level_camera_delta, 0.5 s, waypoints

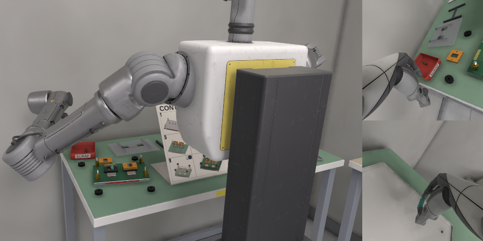R 473 553 1674, 0 100 0, 79 0 61, 14, tips 16 29 122, 18 71 124, 7 48 70, -11 45 62. L -432 512 1242, 0 100 0, -24 0 -97, 21, tips 15 -25 122, 17 -77 124, 7 -47 80, -11 -43 71. Base. Camera 589, 1 30 96, 100 -4 0

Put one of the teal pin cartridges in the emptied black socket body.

R459425479500491500486t500505499i500496498m500499500r500500500 L500500500500500500499t500500500i500500500m500500500r500500500 B500500500
